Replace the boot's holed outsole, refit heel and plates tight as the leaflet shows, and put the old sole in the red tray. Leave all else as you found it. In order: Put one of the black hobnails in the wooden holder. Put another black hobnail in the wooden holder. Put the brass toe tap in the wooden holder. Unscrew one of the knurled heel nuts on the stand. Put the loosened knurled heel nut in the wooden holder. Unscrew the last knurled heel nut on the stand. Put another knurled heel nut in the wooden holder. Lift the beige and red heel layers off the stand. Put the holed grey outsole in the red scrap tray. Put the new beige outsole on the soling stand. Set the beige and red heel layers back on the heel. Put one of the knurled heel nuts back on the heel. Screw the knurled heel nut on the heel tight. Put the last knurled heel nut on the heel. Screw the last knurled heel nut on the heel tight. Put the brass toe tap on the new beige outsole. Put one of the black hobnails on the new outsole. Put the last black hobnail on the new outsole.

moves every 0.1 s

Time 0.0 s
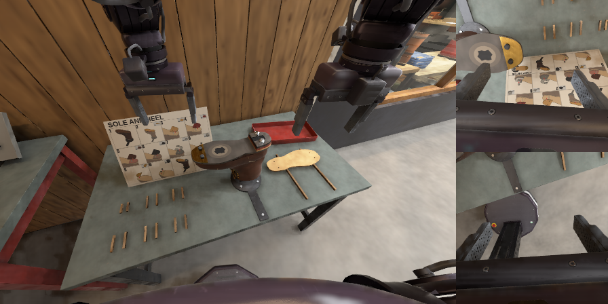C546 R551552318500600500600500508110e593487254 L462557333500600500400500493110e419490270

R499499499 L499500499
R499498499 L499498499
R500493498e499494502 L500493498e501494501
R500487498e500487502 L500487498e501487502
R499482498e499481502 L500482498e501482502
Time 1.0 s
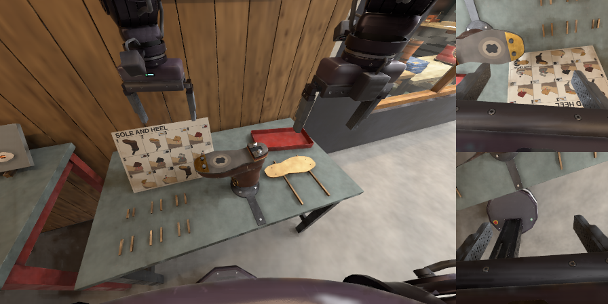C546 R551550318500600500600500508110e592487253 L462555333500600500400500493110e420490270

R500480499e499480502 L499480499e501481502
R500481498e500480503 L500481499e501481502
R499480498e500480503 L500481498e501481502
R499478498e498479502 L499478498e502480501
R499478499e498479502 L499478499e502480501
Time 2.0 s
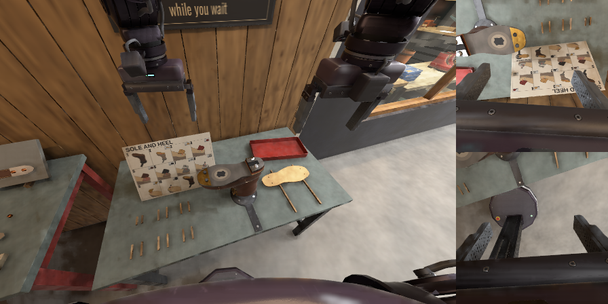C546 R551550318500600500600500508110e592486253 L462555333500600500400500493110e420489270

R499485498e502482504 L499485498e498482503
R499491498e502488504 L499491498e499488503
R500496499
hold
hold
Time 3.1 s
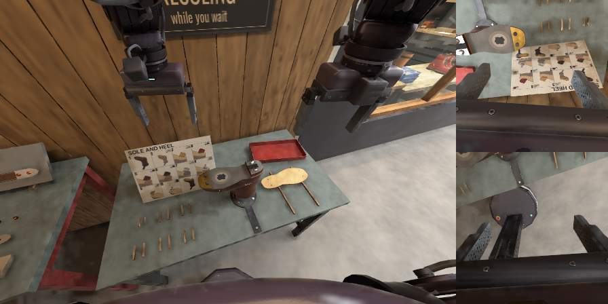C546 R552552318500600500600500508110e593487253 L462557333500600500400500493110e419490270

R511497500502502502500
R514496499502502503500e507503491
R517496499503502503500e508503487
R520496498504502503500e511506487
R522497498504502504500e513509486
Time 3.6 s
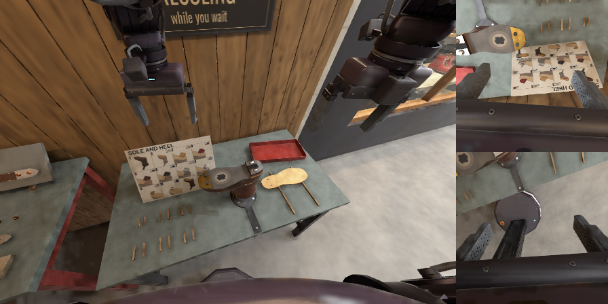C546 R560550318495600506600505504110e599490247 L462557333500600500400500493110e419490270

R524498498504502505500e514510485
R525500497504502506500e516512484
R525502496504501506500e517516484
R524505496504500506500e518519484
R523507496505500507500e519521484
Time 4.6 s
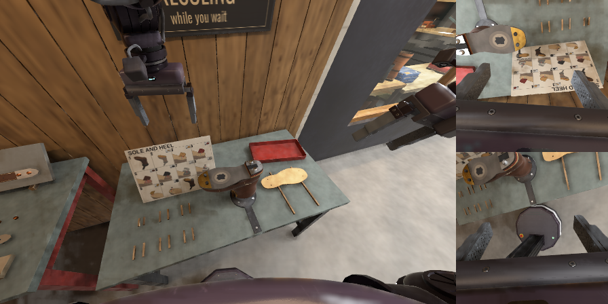C546 R583560316464591521593534511110e620516230 L462557333500600500400500493110e419490270

R494524501505491509500e516535503
R487525503504490509500e515536509
R481526504503490509500e513536514
R475527505503489508500e510535520
R469527506503487506500e509532524
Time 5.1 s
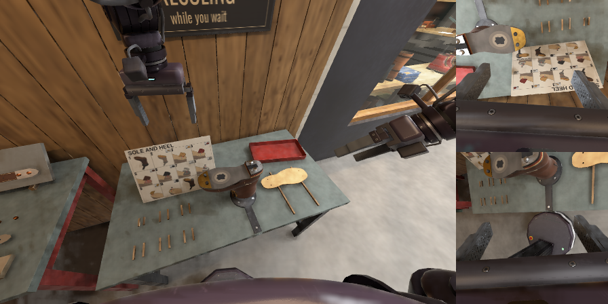C546 R575575319445581518582548531110e628536234 L462557333500600500400500493110e419490270

R465526505503487505500e505530528
R462524503502487503500e504527531
R460522502502486501500e500520535
R458521500502485500500e497517537
R459520498503484498500e495513537
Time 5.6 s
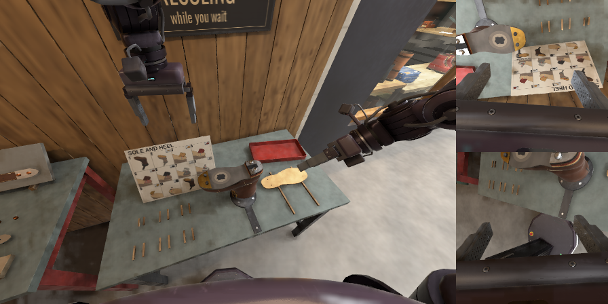C546 R554589321438578505567551554110e629549251 L462557333500600500400500493110e419490270

R462518496503484496500e493507537
R465517494504485495500e492499535
R468517493504485493500e489494534 Le503501502
R473518491504485492500e488489532
R479516492505485490500e486486532
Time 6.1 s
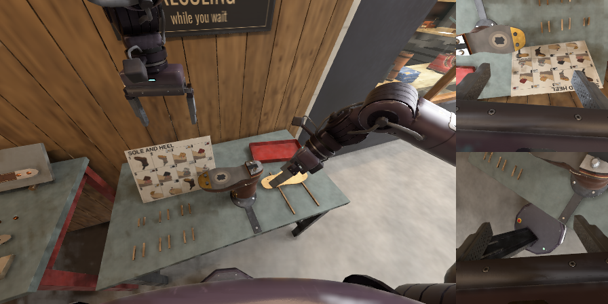C546 R536599319447585493553540575110e624548270 L462557332500600500400500493110e419490270

R485515493505486490500e485482528
R491516493504488489500e485482525
R496514494504489489500e484481522
R500513496505490489500e485479518
R504512497505491488500e485478516
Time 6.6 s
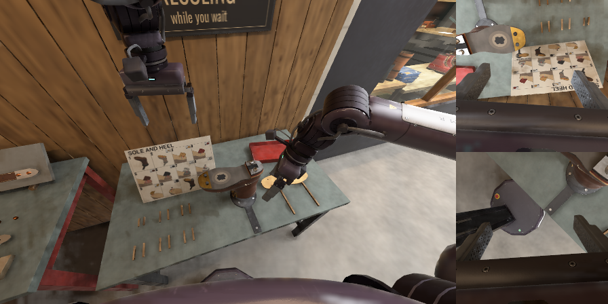C546 R532608316468594490540523589110e616538282 L462557332500600500400500493110e419490270

R508510498505492488500e485479513
R510508500505493489500e486480510
R511506501504494490500e487480508
R512505501504495491500e488482506
R512504502504496492500e489484504
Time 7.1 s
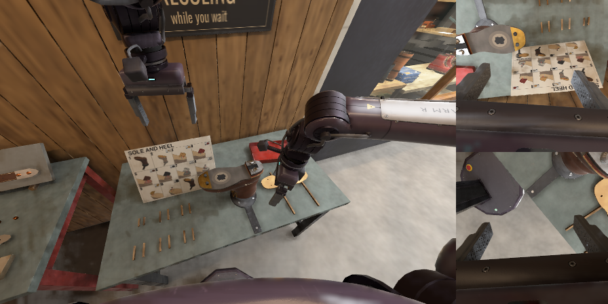C546 R538613317489599496531508595110e610527286 L462557332500600500400500493110e419490270

R511502502503497493500e490486503
R509501501502498494500e491489503
R507501501502498495500e492491503
R505500501502498496500e494493503
R503499499e496496502
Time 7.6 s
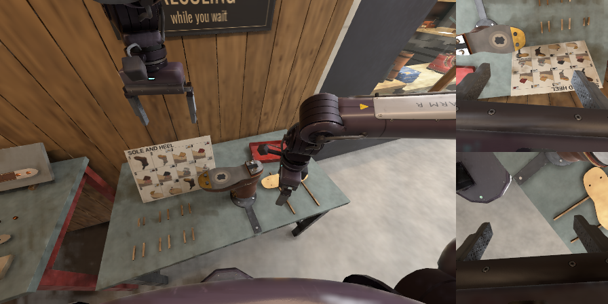C546 R543614318499600500527500596110e606521287 L462557332500600500400500493110e419490270

R501499499500500499500
hold
hold
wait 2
R499499498
R499499497
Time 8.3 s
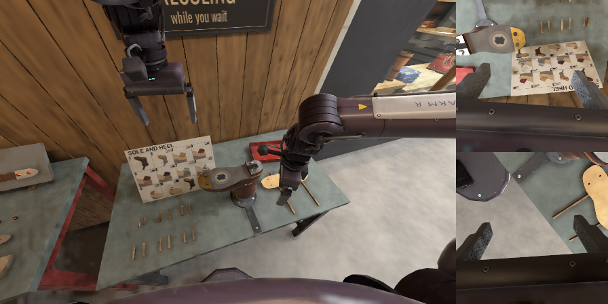C546 R544614318500600500527500596110e606520287 L462557332500600500400500493110e419490270

hold
hold
hold
B502496503
B505488509
B510479517
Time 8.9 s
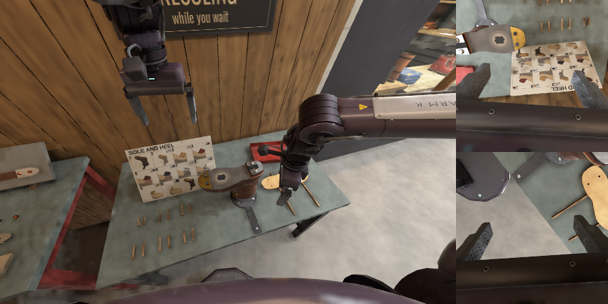C546 R544614318500600500527500596110e607520288 L462557333500600500400500493110e420490271

B515470525
R504501501 B519462531
B522455536
B524451540
B526447543
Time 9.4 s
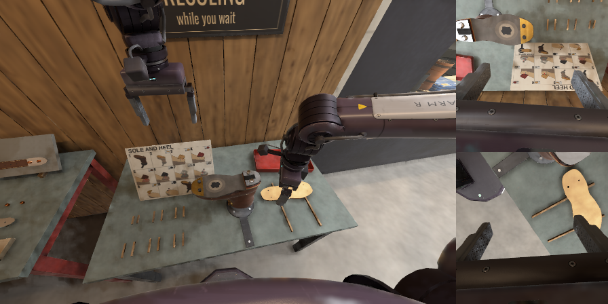C546 R544614318500600500527500596110e606520287 L462557333500600500400500493110e419490270

B528446545
B528446546
B527447544
B525450541
B522455537
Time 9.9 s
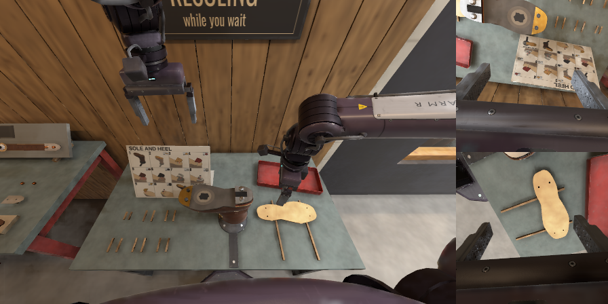C546 R543614318500600500527500596110e605520287 L462557333500600500400500493110e419490270

B519461532
B516468526
B511476519
B506486512
hold
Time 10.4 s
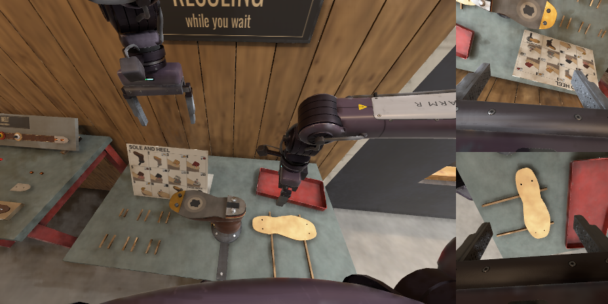C546 R543614317500600500527500596110e604520286 L461557332500600500400500493110e417490268

hold
hold
hold
hold
hold
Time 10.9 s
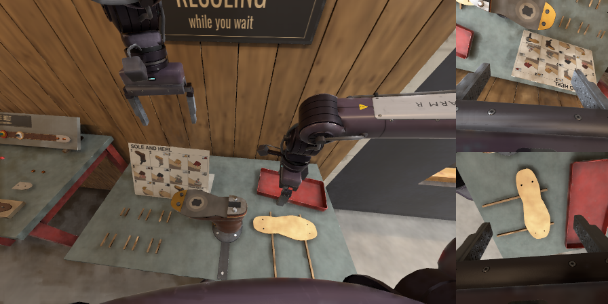C546 R544614318500600500527500596110e606520287 L462557333500600500400500493110e420490270

hold
hold
hold
hold
L498506497500509500460e503497497
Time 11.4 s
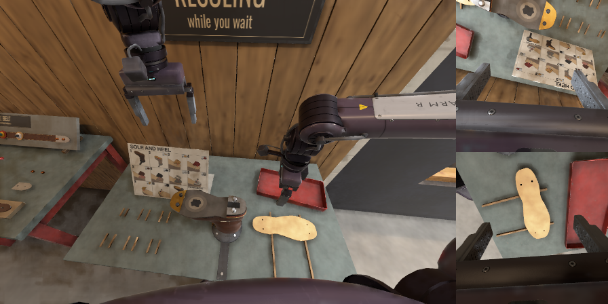C546 R544614318500600500527500596110e606520287 L462557332500600500400500493110e419490270

L498513497500520500460e502495492
L497519496500529500460e498498495
L495523495500536500500e493502499
L494526494500540500460e492504501
L495527494500542499460e489509506
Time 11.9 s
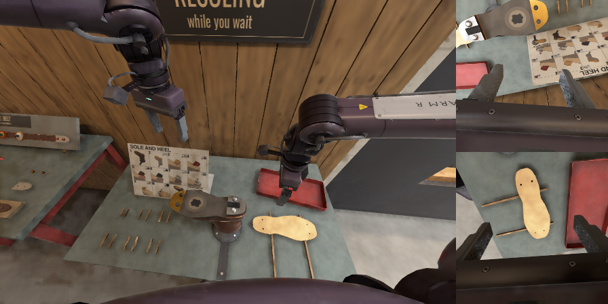C546 R543614318500600500527500596110e606520287 L460568331499600500413500549069e417489267

L495527495500542499463e487512510
L495526495500541500500e487514512
L495527494500541500500e488513511
L495527494500542500500e489513510
L495526494501542500500e491513509
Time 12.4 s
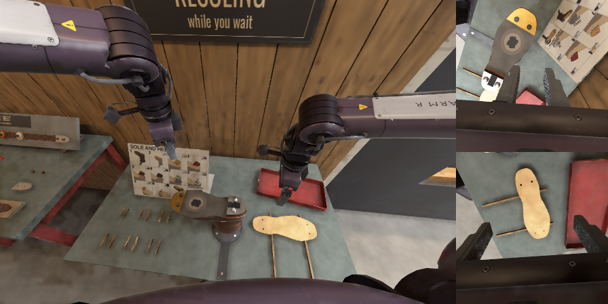C546 R544614318500600500527500596110e606520287 L458584328500600499476501597032e409496272

L496526494501542500500e491514510
L495526494500542500500e492514511
L495527494500542500500e491517512
L495527494500542500500e492516510
L495526495500542500500e492517510
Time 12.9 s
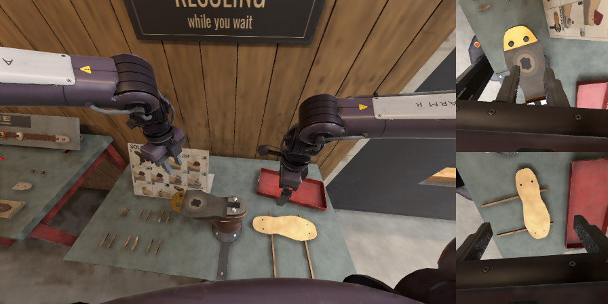C546 R544614318500600500527500596110e606520287 L456599326499600500554501584032e404504276

L495526495500541500500e492518511
L496527494500541500500e493519511
L496530494500540499500e494519511
L495533495500538499500e494521511
L495537495501533500500e495526513
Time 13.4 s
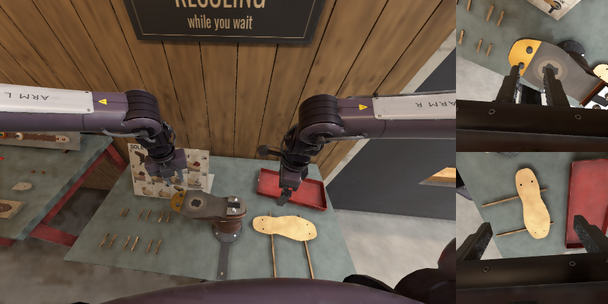C546 R544614318500600500527500596110e606520287 L453614324500600499596500529032e399515282

L496539494501526500500e495529513
L497532495500518500500e495526510
L498521497501512500500e496521507
L499510498501506500500
hold
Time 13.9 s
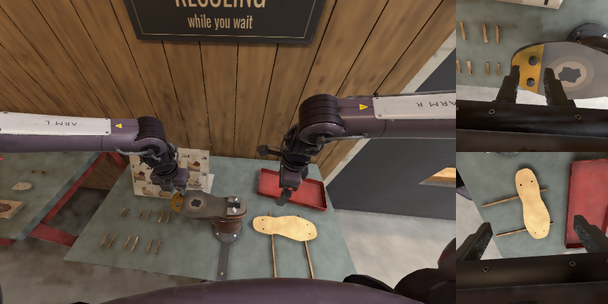C546 R544614318500600500527500596110e606520287 L452631322500600500600500490032e397527286

hold
hold
hold
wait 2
L499499498
hold
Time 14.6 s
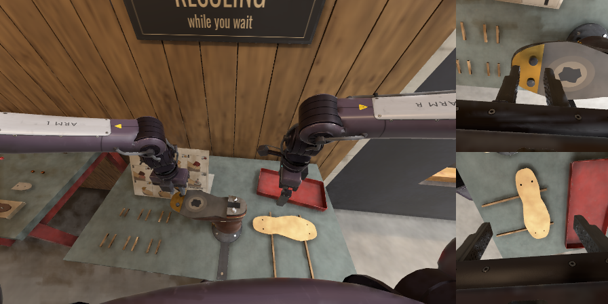C546 R544614318500600500527500596110e606520287 L452631322500600500600500491032e396526286

hold
hold
L501506501500501499500
L502513503
L501515503
L500514501
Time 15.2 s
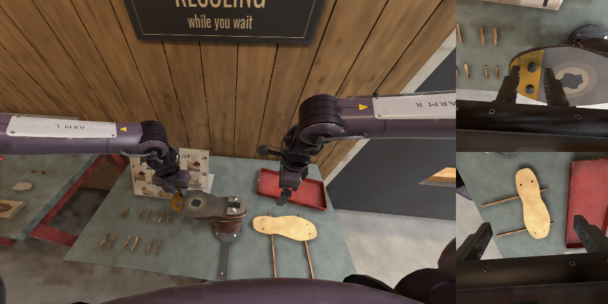C546 R544614318500600500527500596110e606520287 L452634323501600500599499490032e397529288

L500510499
L500507498
L500503499
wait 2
L500499499500500500468
hold
